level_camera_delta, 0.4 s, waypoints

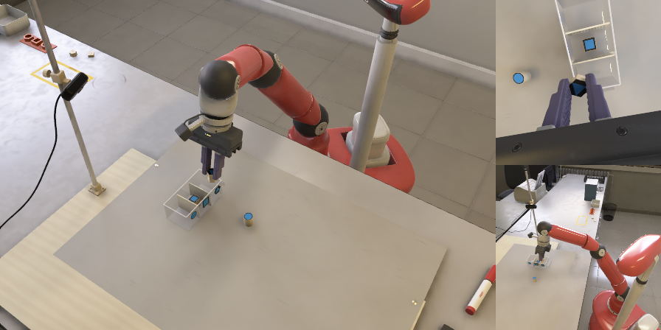R -80 785 733, -11 98 -18, -83 1 55, 19. Camera 897, 0 72 69, 100 0 0

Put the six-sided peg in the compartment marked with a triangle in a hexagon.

R482501513502500499481
